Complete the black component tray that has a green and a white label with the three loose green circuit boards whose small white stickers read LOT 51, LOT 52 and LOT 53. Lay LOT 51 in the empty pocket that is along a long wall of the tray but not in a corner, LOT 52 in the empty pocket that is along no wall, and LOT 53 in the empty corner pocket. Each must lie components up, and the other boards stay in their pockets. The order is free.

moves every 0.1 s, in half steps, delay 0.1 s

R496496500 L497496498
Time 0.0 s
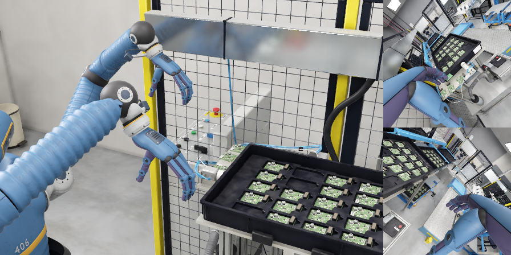C527 R482662493500600500589500454116t515473639i523611642m506611642r489611637e379654421 L478664636500600500411500546116t515527639i523389642m506389642r489389637e395678728

Li499500500m500502500
L496496500i497500500m499521499r500512501
Li495500500m499554482r499550491
Li494500500m500566458r500572464
Li495500500m501547444r502559437
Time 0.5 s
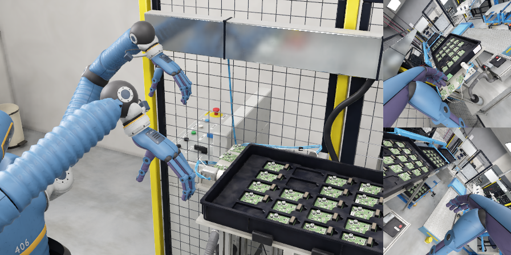C527 R482662493500600500589500454116t515473639i523611642m506611642r489611637e379654421 L478664636500600500411500546101t515527639i519389642m505433631r489427633e395678728

Lr502526447
R497498498
Lm501501495r501500493
Lt500499500i500501500r500500498
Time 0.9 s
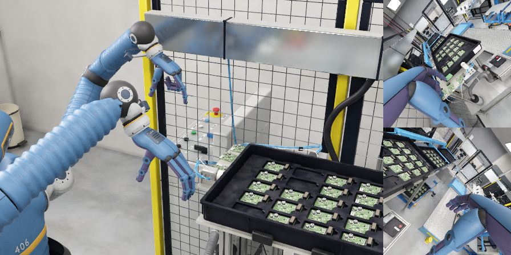C527 R482662493500600500589500454116t515473639i523611642m506611642r489611637e379654421 L478664636500600500411500546085t515527639i515389642m506465583r491469573e395678728

L503498499t500496502i500504500
L513504501t500493502i500507500
L527510505t500491502i500509500
L541514506t500490501i500510500
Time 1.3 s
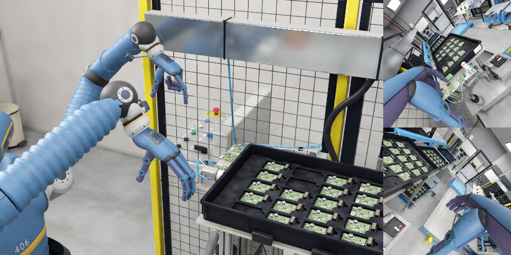C527 R482662493500600500589500454116t515473639i523611642m506611642r489611637e379654421 L479665636500600500411500546079t515523640i515394642m507466580r491469571e396678728

L550518507t500491503i500510500
L551520508t500488501i500510500
L549518509t500489499i500510500
L549518509t500491498i500511500
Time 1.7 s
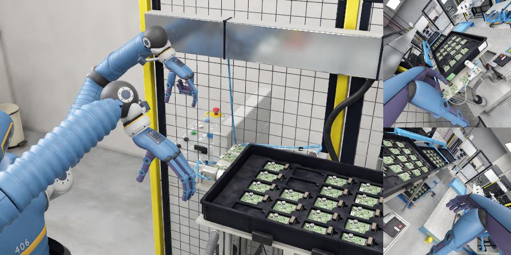C527 R483662493500600500589500454116t515473639i523611642m506611642r489611637e379654421 L490669638499600500411500546058t515509644i515407642m507466580r491469571e401679728

L550518507t500498499i500511500
L551518508t500495498i500511500
L553518509t500494499i500510500
L551520508t500493501i500510500
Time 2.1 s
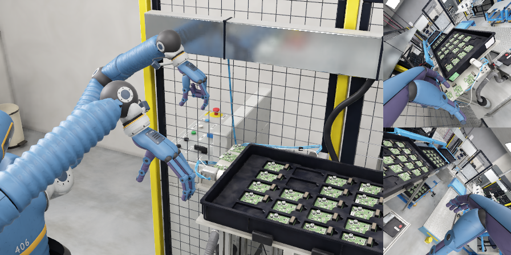C527 R482662493500600500589500454116t515473639i523611642m506611642r489611637e379654421 L501673640500600500411500546045t515503642i515421642m507466580r491469571e406680727

L551518508t500492501i500510500
L551518508502500501500t500490501i500511500
L551518508t499488501i500505500
L550518507t499488501i500504500
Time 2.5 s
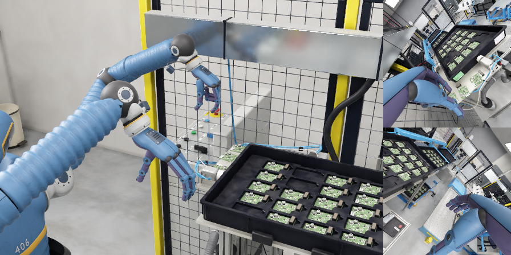C527 R482662493500600500589500454116t515473639i523611642m506611642r489611637e379654421 L513678642499600500411499546029t516494644i515435642m507465580r491469571e411680725

L550518510t499488500
L550518510t499498500i500504499m500502500r500500499
L550520510t498497501i500505499m500502497r500499497
L551518508t498498500i500500501m500502501r501500500e524494487
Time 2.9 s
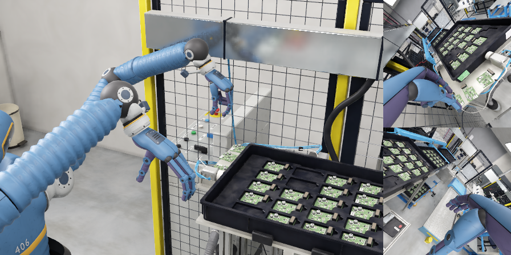C527 R482662493500600500589500454116t515473639i523611642m506611642r489611637e379654421 L524683644498600500411498546017t517484644i515439642m507464580r491469570e416680723

L551518508t498496500i500498501r500500501
L551518508i500498500
L551520508t499496500
L550518510
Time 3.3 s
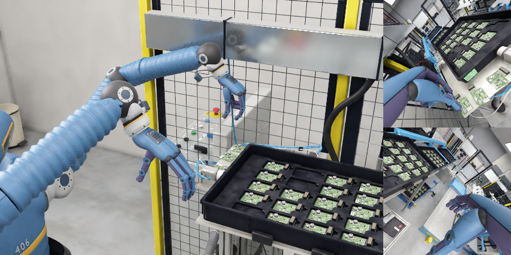C527 R482662493500600500589500454116t515473639i523611642m506611642r489611637e379654421 L536688646498600500411498546017t516484645i515439642m506464580r491469570e421678720

L549520509t499496500
L547526508
L541532506t499496500
L535538505t498500500i500501500
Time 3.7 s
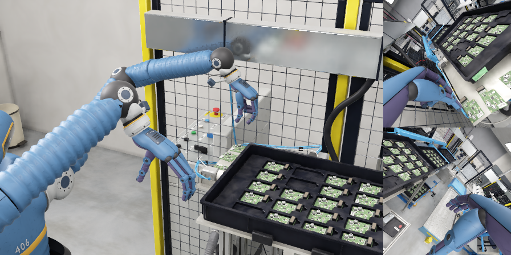C527 R482662493500600500589500454116t515473639i523611642m506611642r489611637e379654421 L547693648498600500411498546016t516482645i515439642m506464580r491469570e426678717

L526546504t498497500i500504499m500502498r500500498
L517552503t499499500i499500500m500502500r501500500
L506554501t499496499i500499500r500500501
L500554500t499500500e506526509
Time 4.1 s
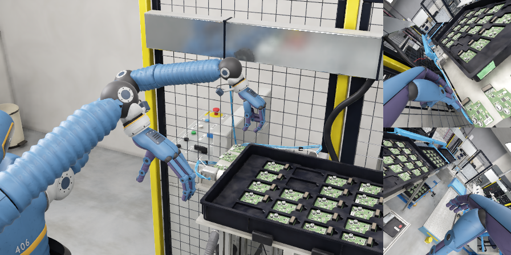C527 R482662493500600500589500454116t515473639i523611642m506611642r489611637e378654421 L554703649499600500411498546015t516482645i515441642m506464579r491468569e430682717

L498548499t499497500i501503499m500502499r500500499e505524508
L497536498i500499500m500501501r501500500e506522506
L495522497i500501500m500501500r500500499e507518504
L496508500t499496500i500502500m500501498r500500498e506510501
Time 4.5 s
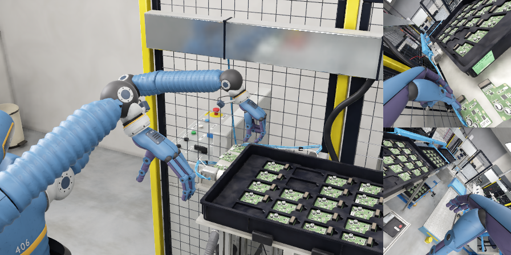C527 R482662493500600500589500454116t515473639i523611642m506611642r489611637e378654421 L554714649499600500411499546014t516481645i516441641m506465580r492468570e430687719

L496498500m500501496r500500496e506504499
Lt499496500m501500496e507502497
Lt498498500i499497501m500501501r500500503
Lm500502503
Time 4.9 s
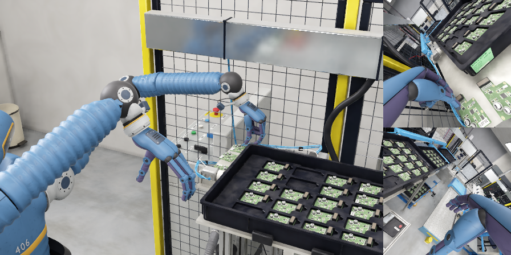C527 R482662493500600500589500454116t515473639i523611642m506611642r489611637e378654421 L554716649499600500411499546010t517479645i516443641m506464577r492468566e430688720

Lt498500500
L494494499m500501501
L492492498m500501501
hold
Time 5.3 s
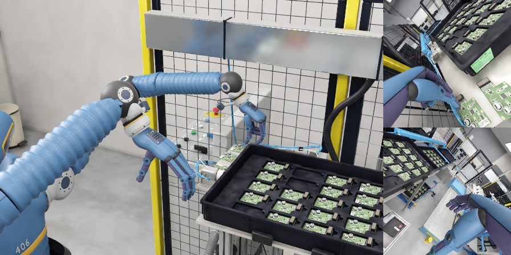C527 R482662493500600500589500454116t515473639i523611642m506611642r489611637e378654421 L554715649499600500411499546012t516479645i515439642m506465579r492468571e430688720

hold
hold
L500508500502500501500
L502520501
L502524501
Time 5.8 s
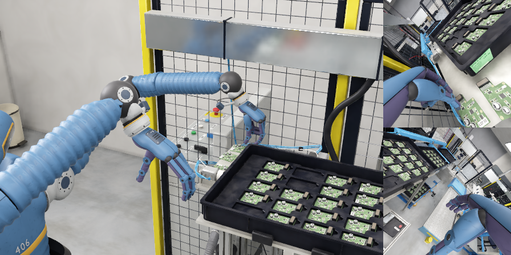C527 R482662493500600500589500454116t515473639i523611642m506611642r489611637e378654421 L554717649498600501411498546012t516479645i515439642m506465579r492468571e431688720

L498520499
L496510500
hold
hold
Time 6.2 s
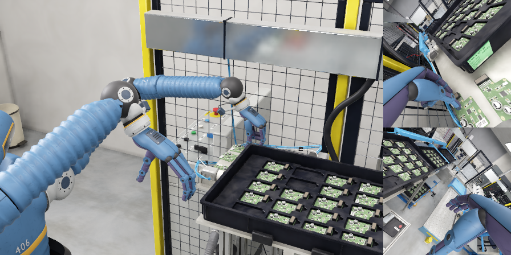C527 R483662493500600500589500454116t515473639i523611642m506611642r489611637e379654421 L554721649498600501411498546012t516479645i515439642m506465579r492468571e431690720

hold
Lt499499499m500501502
Lt499498499i500504500
Lt499495499i500506500
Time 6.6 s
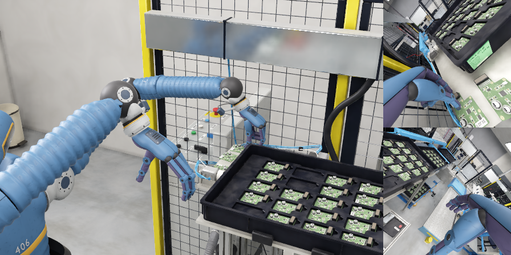C527 R482662493500600500589500454116t515473639i523611642m506611642r489611637e378654421 L554721649498600501411498546012t516479644i515439642m506465580r492468571e431691720

Lt499495499
Lt499495499i500506499
Lt499495499i500506500
Lt499499499i500502499
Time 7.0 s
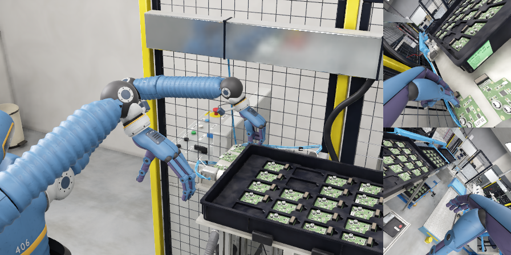C527 R482662493500600500589500454116t515473639i523611642m506611642r489611637e378654421 L554721649498600501411498546002t516472644i515445643m506465581r492468571e431691720

Lt499494500i501506497m501501498r500500499
Lt499489500i501512495m501500496r500500496
Lt500485499i502515494
Li502514494m500500496r500500496
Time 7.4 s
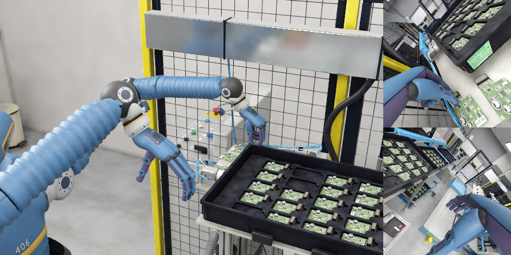C527 R482662493500600500589500454116t515473639i523611642m506611642r489611637e378654421 L554721649498600501411498546000t516470644i515447642m507465579r492468568e431691720

Lt499484499i502514494m500500496r500499496
Lm500500496
Lt499485499m500500496r500499497
Li502515494r500499497
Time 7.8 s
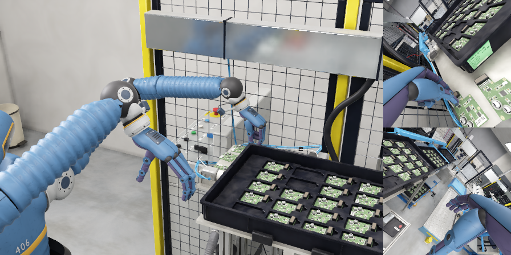C527 R482662493500600500589500454116t515473639i523611642m506611642r489611637e378654421 L554721649498600501411498546000t516470644i515447642m506464577r492467563e431691720

hold
L497496498m500500496r499499497
L496496495
L493492493t500485499r500499498
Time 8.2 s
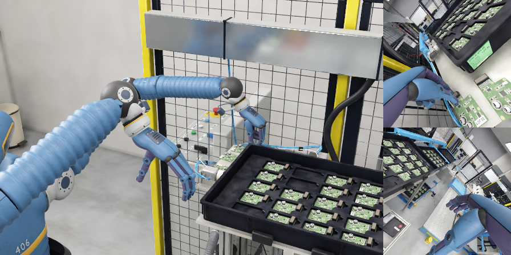C527 R482662493500600500589500454116t515473639i523611642m506611642r489611637e378654421 L554721649498600501411498546000t516470644i516447642m506464576r491466560e431690720

L493476493m501500496r500498498
L495458497
L497434498
L497416498
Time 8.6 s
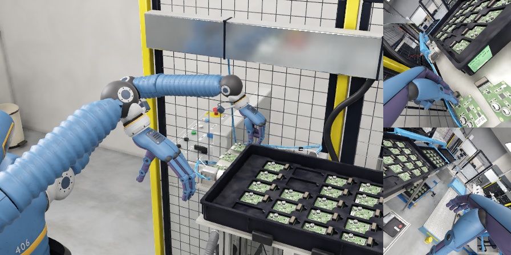C527 R482662493500600500589500454116t515473639i523611642m506611642r489611637e378654421 L554715648498600501411498546000t517470644i516447642m506464575r491464557e431686719

L500402493
L508402484
L530426459
L552458434
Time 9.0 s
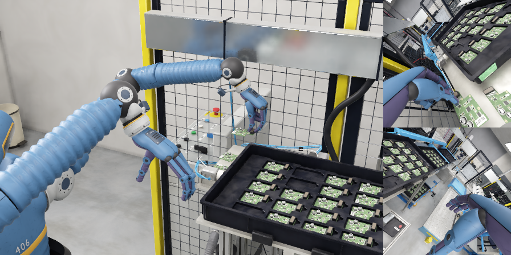C527 R482662493500600500589500454116t515473639i523611642m506611642r489611637e378654421 L555699647498600501411498546000t517470644i516447642m507464575r491464557e431677714

L566486419
L570498416e563450417
R496496500 L568502415
L567500414
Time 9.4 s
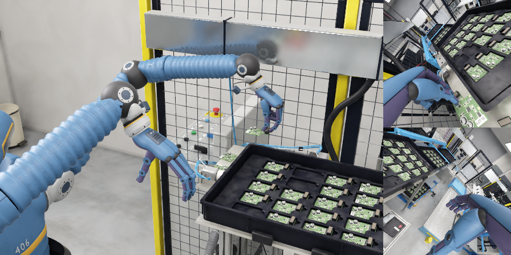C527 R483663493500600500589500454116t515473639i523611642m506611642r489611637e379654421 L570695629497600502411497546000t517470644i516447642m507464575r491464557e445661693

L567504417
L567504417
L570502416
L568502415
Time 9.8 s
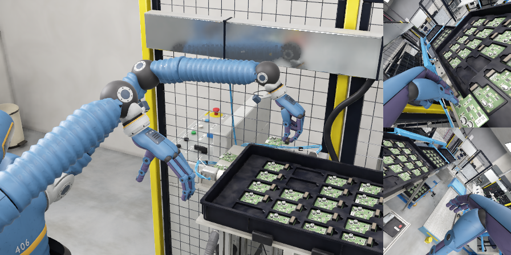C527 R482662493500600500589500454116t515473639i523611642m506611642r489611637e378654421 L583696614497600501411497546000t517470644i516447642m507464575r491464557e455658679

L567508417
L563516421
L548534440e556534436
L529550461e542540470
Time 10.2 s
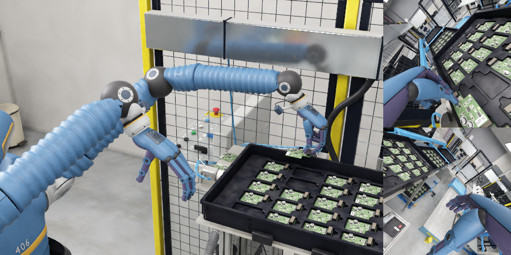C527 R483662492500600500589500454116t515473639i523611642m506611642r489611637e379654421 L599699595497600501411497546000t517470644i516447642m507464575r491464557e470661657

L511550486
L500536496
L496516500
hold
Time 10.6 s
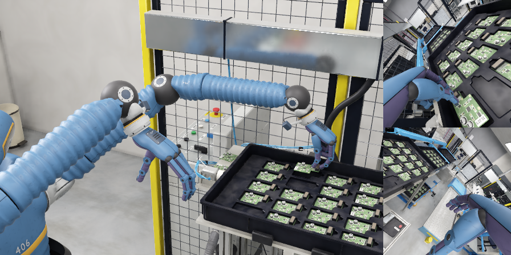C527 R482662493500600500589500454116t515473639i523611642m506611642r489611637e378653421 L602709592498600501411498546000t517470644i516447642m507464575r491464557e473664657

hold
L496496495
L497496498
L497502501
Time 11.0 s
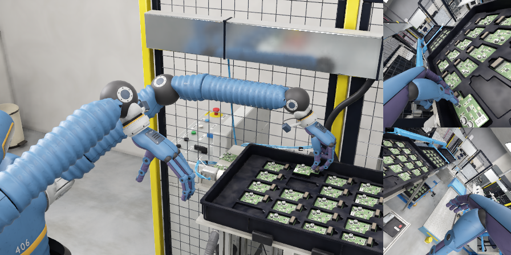C527 R482662492500600500589500454116t515473639i523611642m506611642r489611637e378654421 L602709591498600501411498546000t517470644i516447642m507464575r491464557e473664657

L497512501500504500500
L497520501
L496520500
L497512498
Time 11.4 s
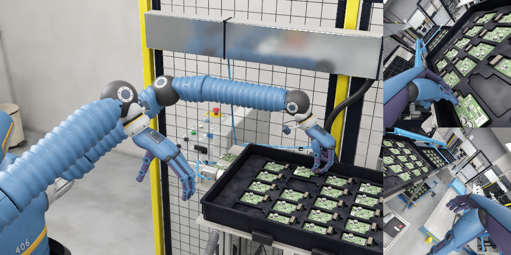C527 R482662493500600500589500454116t515473639i523611642m506611642r489611637e378654421 L603713592498600501412498547000t517470644i516447642m507464575r491464557e473666658

hold
hold
L496498500
hold
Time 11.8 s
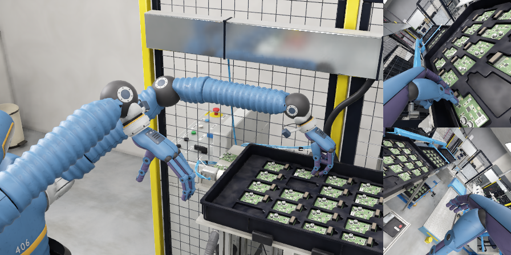C527 R482662493500600500589500454116t515473639i523611642m506611642r489611637e378654421 L603715591498600501412498547000t517470644i516447642m506464575r491464557e473666658

Lt500489500i501511496m500500497
Lt500496500i500504499m500500499
Lt500501500i500499500m500500499
Lm501500500
Lt499501500m500500499
Lt499501500i500499500m500500499
Lt499502500i500498499
Lt499503500
Li500499500
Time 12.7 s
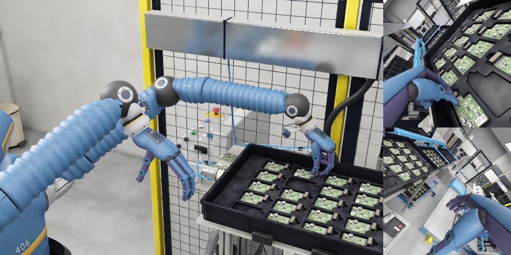C527 R482662493500600500589500454116t515473639i523611642m506611642r489611637e378654421 L603715592498600501412498547004t517473644i516443642m506465576r491464557e473666658

hold
Lt499503500
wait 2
Lm500499500
L497486498t498506500i500496500m500500501r500501502
L497468498t497508499i499494500m500500503r500502506
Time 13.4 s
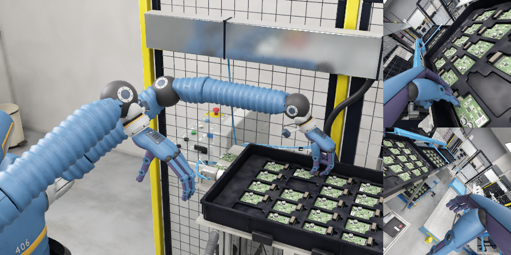C527 R482662493500600500589500454116t515473639i523611642m506611642r489611637e378654421 L603715592498600501412498547005t517474644i516443642m506465576r491464557e473666658

L495444497t497505499i499495500m500500503r500502506
L492424498t499501499i500499500m500500503r500502507
L475420510499502497500i500501500m500500503r500502506
L448434531497504493500r500502506
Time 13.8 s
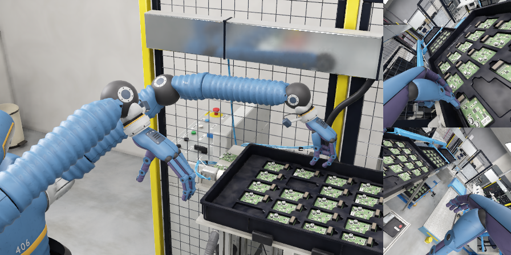C527 R482662493500600500589500454116t515473639i523611642m506611642r489611637e378654421 L602703591498600501412498547009t516476644i515438642m506465579r491467566e473664656

L424456554495504492500
L412478563494504491500
L406494565494504491500e435514610
L406500562495504492500m500500502
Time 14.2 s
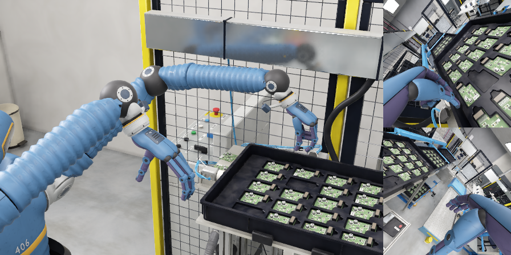C527 R482662493500600500589500454116t515473639i523611642m506611642r489611637e378654421 L585697604505600497414506550008t517475644i515438642m506465580r491469570e457663680

L408500558495504492500
L408498558495506492500
L406498562495506492500
L405498563494504494500
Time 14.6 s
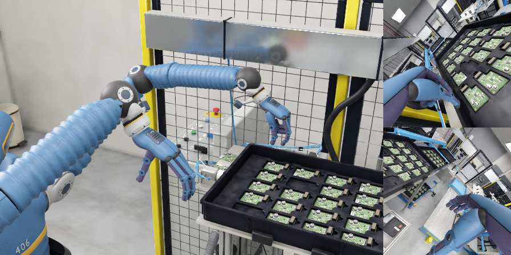C527 R482662493500600500589500454116t515473639i523611642m506611642r489611637e378654421 L569697615511599493416513552008t517475644i515438642m506466580r491469570e446669698

L407500563494504494500
L411500560495504492500
L416500556495504492500
L425500550496504495500
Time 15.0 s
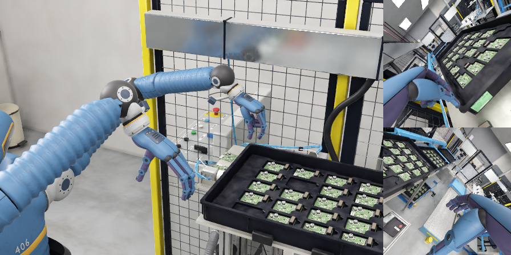C527 R482662493500600500589500454116t515473639i523611642m506611642r489611637e379654421 L549698630518598488419522554008t517475644i515438642m506466580r491469570e433697721

L430502546498504496500
L437510541498504496500
Re507500504 L447526533498504496500t499503498e537678493
L456538529498502499500e533658480
